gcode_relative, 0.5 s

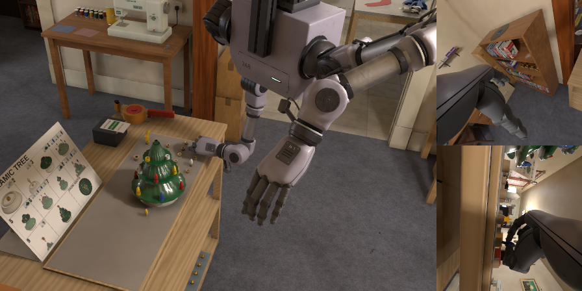R -14 -403 901, -29 -87 -39, 84 -43 33, 1, tips 15 34 108, 22 56 110, 5 45 64, -12 42 58, -28 39 52. L 488 386 1466, 0 0 -100, -100 0 0, 96, tips 15 12 123, 26 -105 124, 5 -106 125, -16 -106 122, -40 -102 103. Base. Camera 1029 775 2083, -57 -57 -60, -73 69 4

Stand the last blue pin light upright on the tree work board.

T1 G91 G1 X0.5 Y0.6 Z-4.1 A-1.7 B0.4 C-0.1 S0.6
